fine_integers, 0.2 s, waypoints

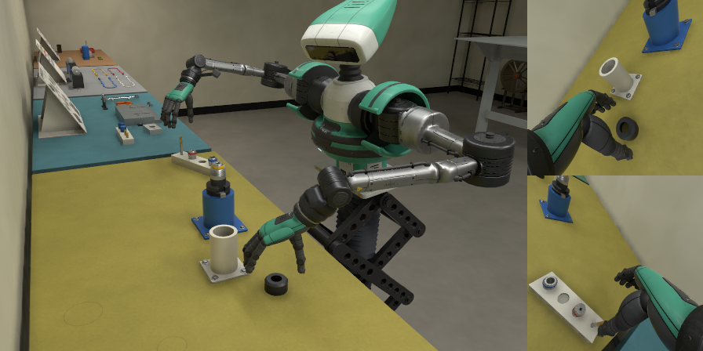R 451 -415 1025, 5 4 -100, 80 60 6, 90, tips 14 -6 124, 21 99 125, 4 99 126, -13 100 122, -28 99 105. L 476 381 919, 1 0 -100, -82 58 -1, 88, tips 15 5 125, 21 -98 126, 4 -98 126, -12 -99 122, -28 -99 105. Base. Camera 851 1095 1443, -40 -84 -37, -91 42 2
45135,-41489,102466,13890,27861,847,9023,1446,-628,12435,2109,9881,12523,389,9910,12558,-1253,9972,12171,-2818,9930,10507,47567,38110,91919,-14439,27864,-80,8848,1541,501,12458,2111,-9848,12559,391,-9846,12574,-1234,-9895,12186,-2812,-9857,10542,0,0,0

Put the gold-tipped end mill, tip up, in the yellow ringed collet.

44916,-44894,99872,14288,27646,936,9014,1455,-642,12438,2104,9894,12521,395,9957,12548,-1244,9910,12143,-2807,9930,10513,47598,38096,91585,-14432,27840,-90,8816,1547,499,12461,2106,-9843,12561,393,-9865,12573,-1229,-9915,12183,-2818,-9873,10566,0,-2,-1
